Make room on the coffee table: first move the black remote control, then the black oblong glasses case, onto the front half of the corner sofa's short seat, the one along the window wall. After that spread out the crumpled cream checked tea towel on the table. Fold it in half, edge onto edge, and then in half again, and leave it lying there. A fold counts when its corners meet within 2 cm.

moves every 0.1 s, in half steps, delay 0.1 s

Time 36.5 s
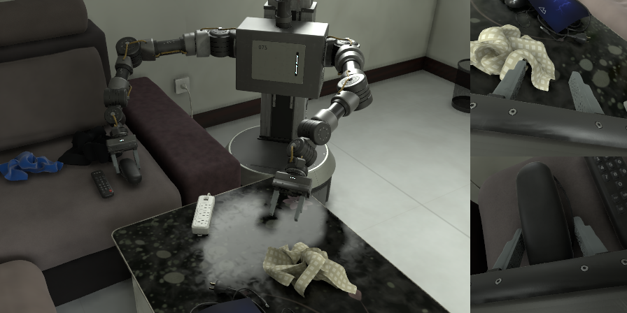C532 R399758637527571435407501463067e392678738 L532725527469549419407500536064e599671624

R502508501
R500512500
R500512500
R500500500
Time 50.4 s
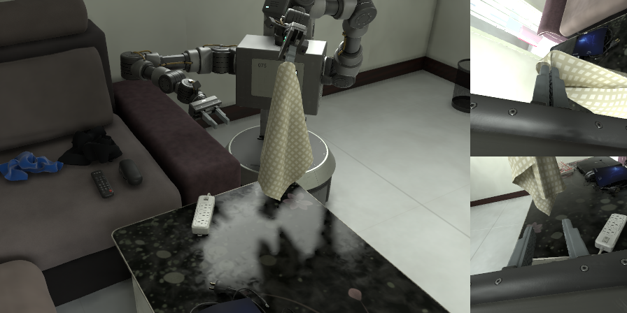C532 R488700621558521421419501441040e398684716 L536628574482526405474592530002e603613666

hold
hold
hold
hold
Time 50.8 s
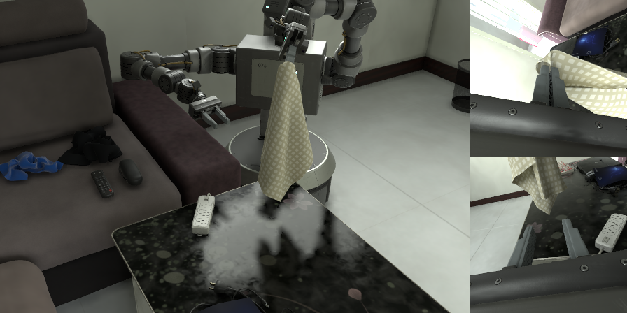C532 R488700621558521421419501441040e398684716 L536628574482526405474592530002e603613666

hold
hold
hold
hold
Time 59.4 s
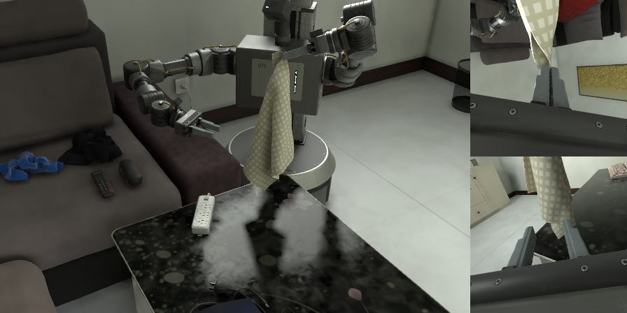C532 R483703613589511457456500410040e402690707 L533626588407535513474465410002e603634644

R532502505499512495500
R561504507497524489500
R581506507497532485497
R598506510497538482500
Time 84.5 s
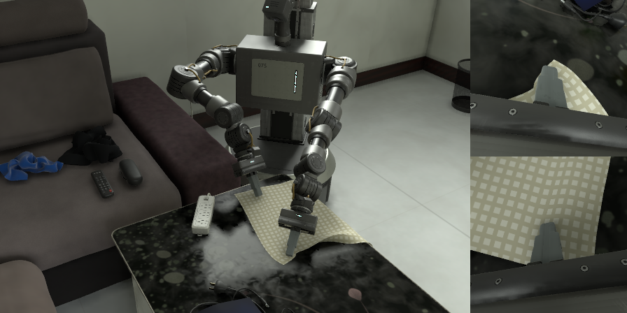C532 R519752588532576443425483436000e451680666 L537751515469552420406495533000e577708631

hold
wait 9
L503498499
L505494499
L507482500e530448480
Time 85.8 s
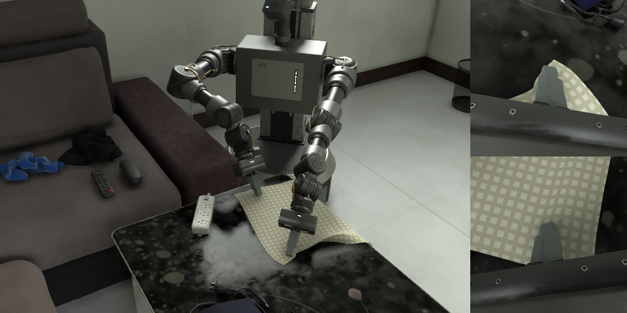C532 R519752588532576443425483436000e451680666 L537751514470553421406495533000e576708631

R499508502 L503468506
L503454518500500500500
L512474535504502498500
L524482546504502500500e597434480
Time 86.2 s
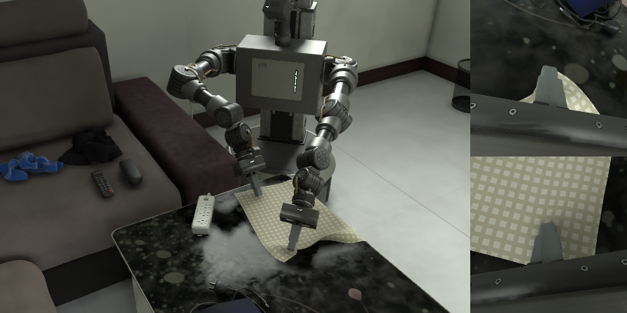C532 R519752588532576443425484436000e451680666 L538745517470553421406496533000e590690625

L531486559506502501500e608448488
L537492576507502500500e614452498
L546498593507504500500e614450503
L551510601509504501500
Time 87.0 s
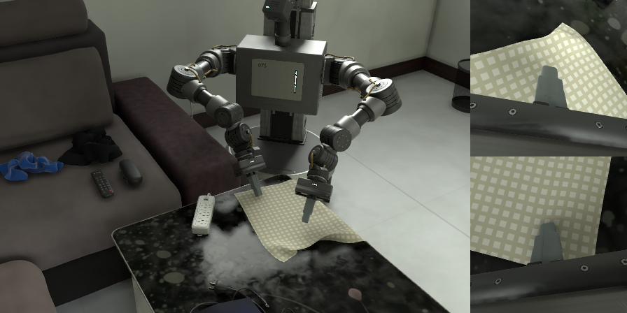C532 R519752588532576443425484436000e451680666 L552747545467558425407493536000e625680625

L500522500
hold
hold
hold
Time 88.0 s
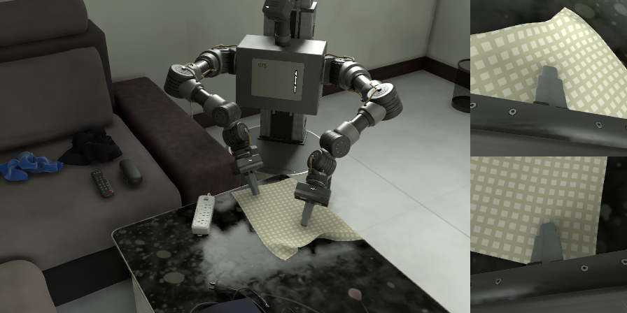C532 R515752591532576443425484436000e447680668 L551751551467558425407493535000e626681625

R464508527 L488508549
R467508525 L489508547e501488503
R473508519 L494508535
R483508513 L496508523
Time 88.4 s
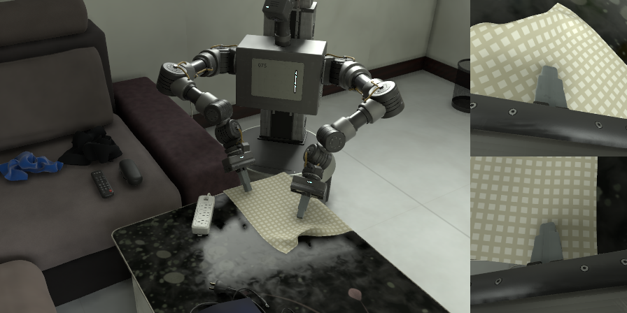C532 R509752596532576443425484436000e440679671 L550751560467558425407493535000e627679626

R490508506
L498508503
hold
L499508502
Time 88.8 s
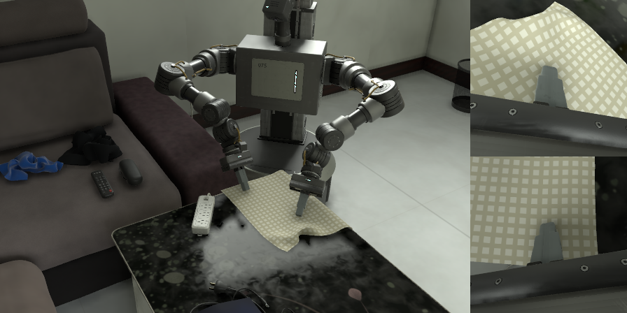C532 R508752597532576443425484436000e439679672 L549751561467558425407493535000e627679626

hold
hold
hold
hold
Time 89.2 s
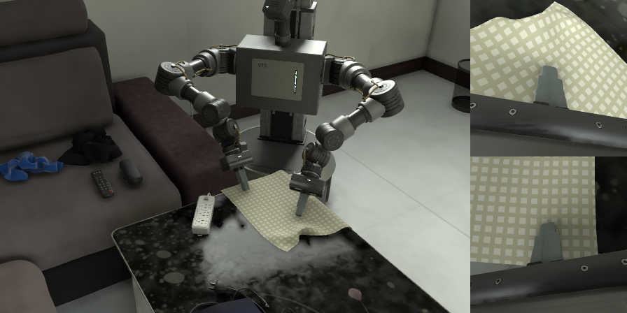C532 R508752597532576443425484436000e439679672 L549751561467558425407493535000e627679626

hold
hold
hold
hold
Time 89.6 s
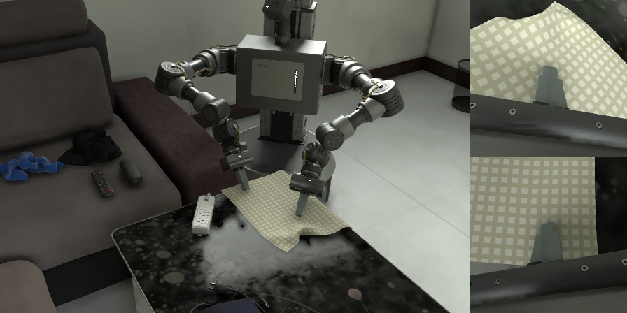C532 R508752597532576443425484436000e439679672 L549751561467558425407493535000e627679626

hold
hold
hold
R497496501
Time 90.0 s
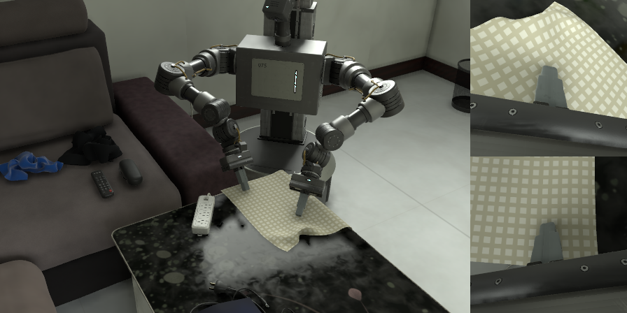C532 R508752597532576443425484436000e439679672 L549751561467558425407493535000e627679626

R499486495
R503480467e524480491
R509486440
R508506438
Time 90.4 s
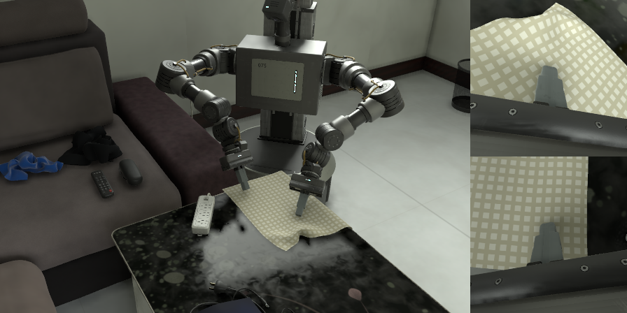C532 R509749591531577444425484436000e443677670 L549751561467558425407493535000e627679626

R504524456
R501524478
R502512492
R500508500
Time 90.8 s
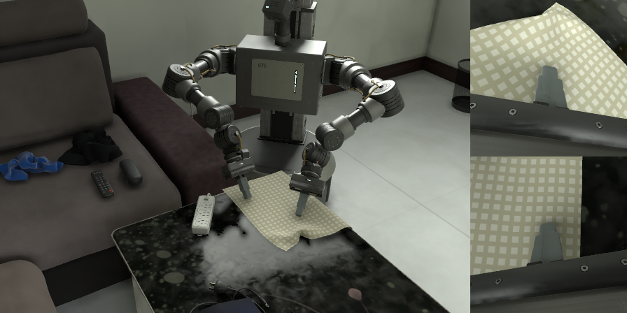C532 R510752585531576444425484436000e447680667 L549751561467558425407493535000e627679626

hold
hold
hold
R499508506 L500508504
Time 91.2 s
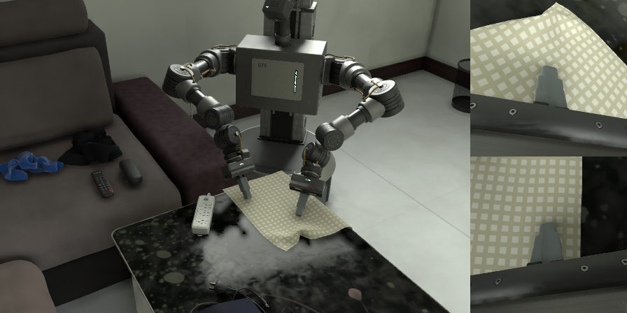C532 R510752585532576443425484436000e447680667 L549751561467558425407493535000e627679626

R498508512 L498508511
R497508526 L497508526
R496508539 L496508539
R496508546 L496508546
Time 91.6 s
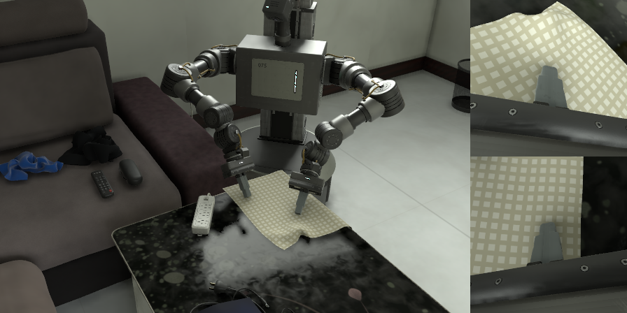C532 R509752588532576443425483436000e446680668 L549751564467558425407493535000e627678626

R495508545 L497508545
R495508536 L498508536
R497508526 L499508522
L498508511
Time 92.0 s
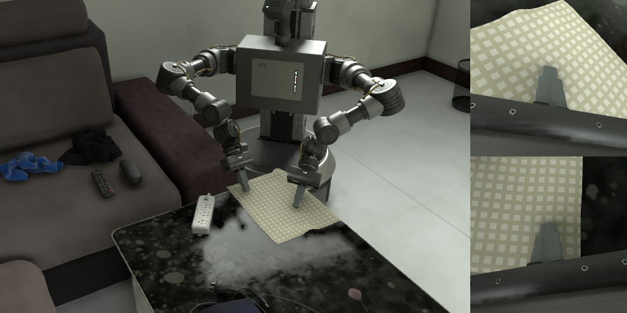C532 R509752596532576443425483436000e440679671 L548751573467558425407493535000e627678626

hold
hold
hold
hold
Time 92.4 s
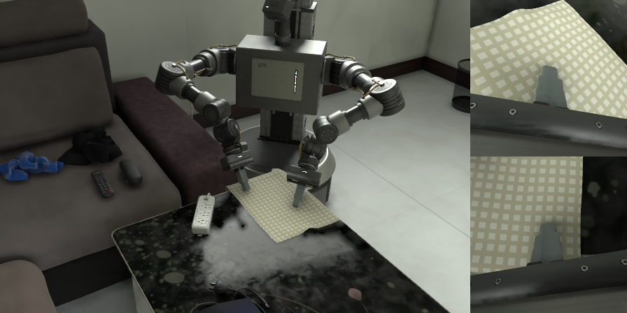C532 R509752597532576443425483436000e440678671 L548751573467558425407493535000e627678626

hold
hold
hold
hold
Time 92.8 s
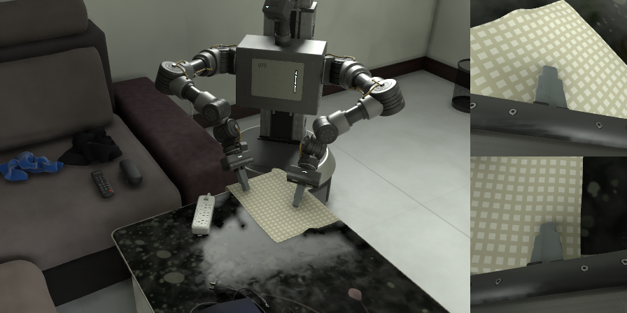C532 R509752597532576443425483436000e440678671 L548751573467558425407493535000e627678626

hold
hold
hold
hold
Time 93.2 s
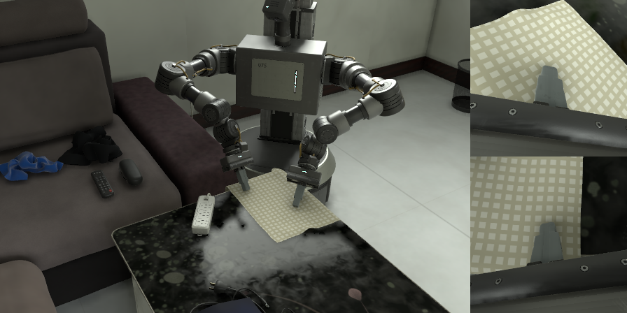C532 R509752597532576443425483436000e440678671 L548751573467558425407493535000e627678626

hold
hold
hold
hold
hold
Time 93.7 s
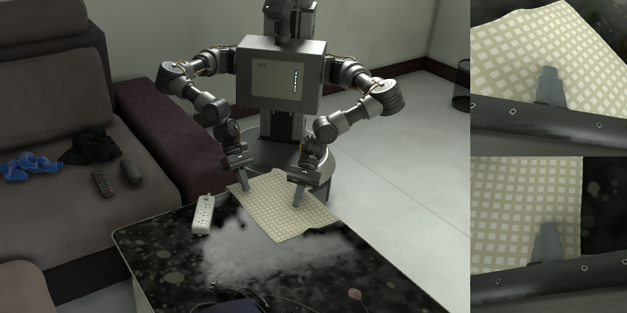C532 R509752597532576443425483436000e440678671 L548751573467558425407493535000e627678626

hold
hold
hold
hold
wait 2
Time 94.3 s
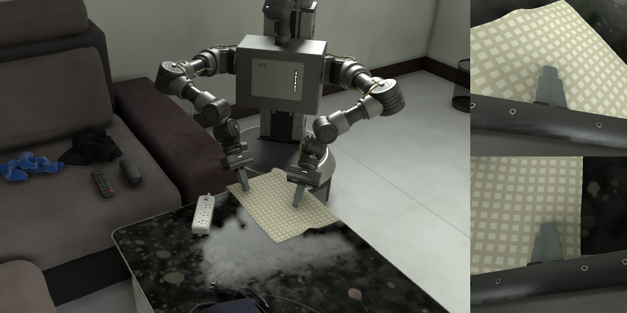C532 R509752597532576443425483436000e440678671 L548751573467558425407493535000e627678626

hold
hold
hold
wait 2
R498508496 L499508495
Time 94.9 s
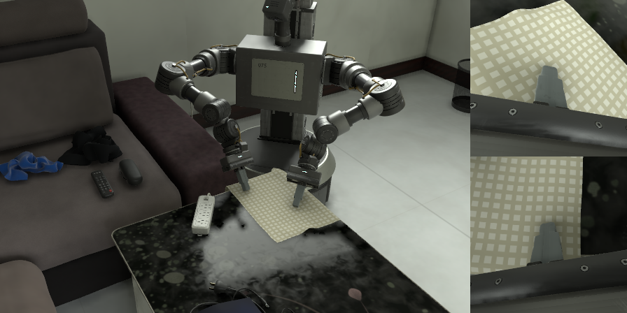C532 R509752597532576443425483436000e440678671 L548751573467558425407493535000e627678626

R498508487 L498508487
R495508472 L497508473
R493508459 L496508459
R492508449 L495508449e486506497
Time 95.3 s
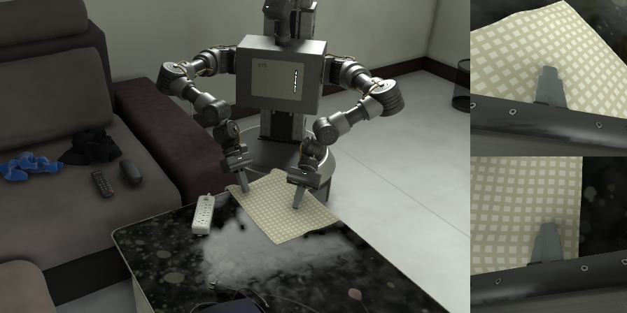C532 R508752592532576444425484436000e442679670 L548751568467558426407493535000e626678626

R492508445 L494508446e481504496
R491508444 L494508446
R491508444 L494508446
R491508444 L493508443
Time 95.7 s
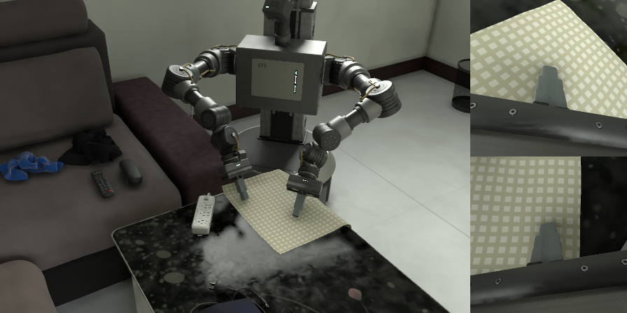C532 R507752580532576444425484436000e448681667 L547751558467558426407493535000e623679625

R492508445 L492508445
R494508446 L493508448
R494508450 L495508453
R494508462 L496508463
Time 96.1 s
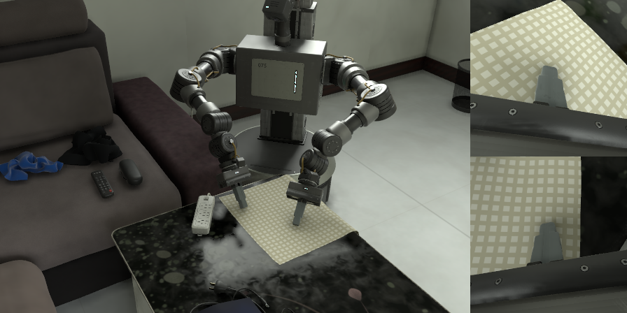C532 R505752570532576444425484436000e457684663 L545751547467558426407493535000e619682624

R495508476 L497508477
R497508489 L500508488
hold
R498508499
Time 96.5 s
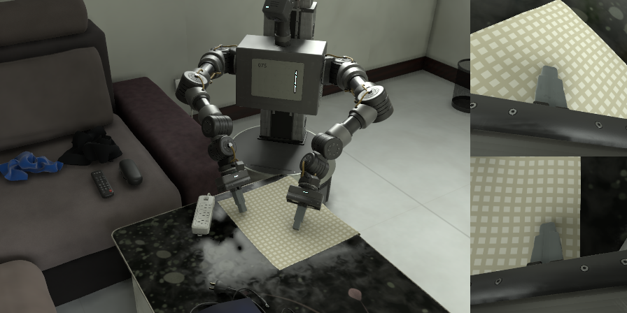C532 R505752567532576444425484436000e460685662 L545751544467558426407493536000e617683624

hold
hold
hold
hold
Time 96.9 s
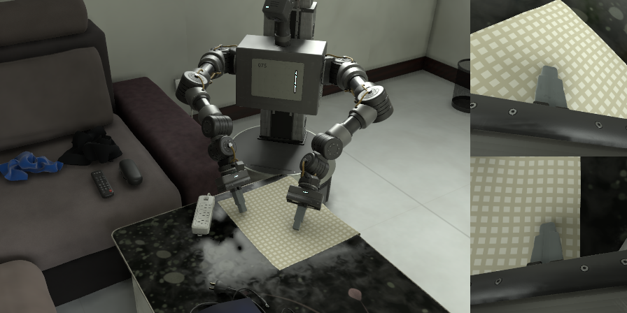C532 R505752567532576444425484436000e460685662 L545751544467558426407493536000e617683624

hold
hold
hold
hold
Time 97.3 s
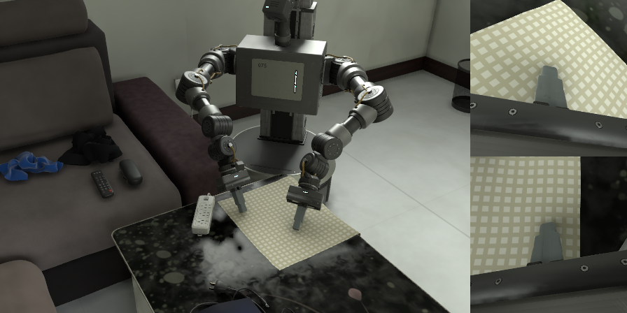C532 R505752567532576444425484436000e460685662 L545751544467558426407493536000e617683624

hold
hold
hold
hold
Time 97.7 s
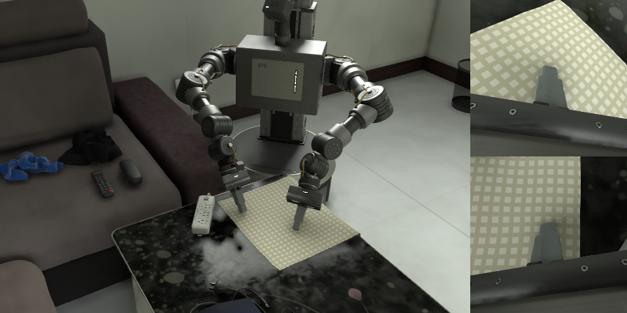C532 R505752567532576444425484436000e460685662 L545751544467558426407493536000e617683624

hold
hold
hold
hold
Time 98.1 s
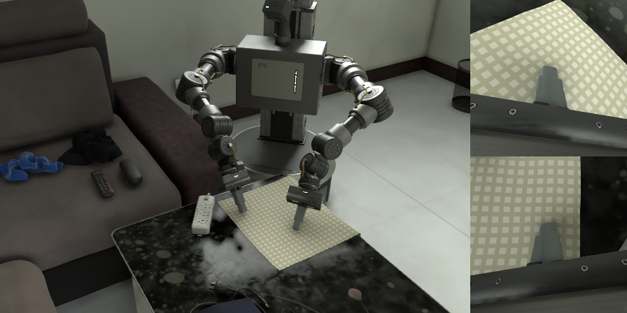C532 R505752567532576444425484436000e460685662 L545751544467558426407493536000e617683624

hold
hold
hold
hold
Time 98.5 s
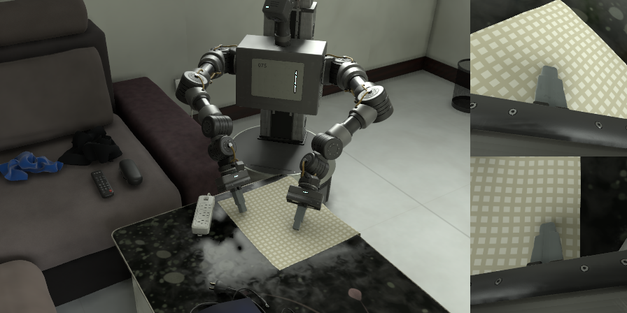C532 R505752567532576444425484436000e460685662 L545751544467558426407493536000e617683624

hold
hold
hold
hold
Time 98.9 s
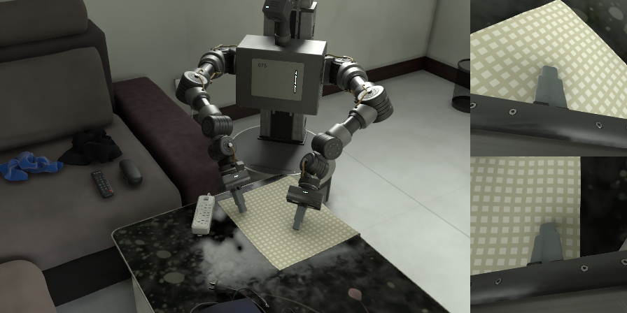C532 R505752567532576444425484436000e460685662 L545751544467558426407493536000e617683624

hold
hold
hold
hold
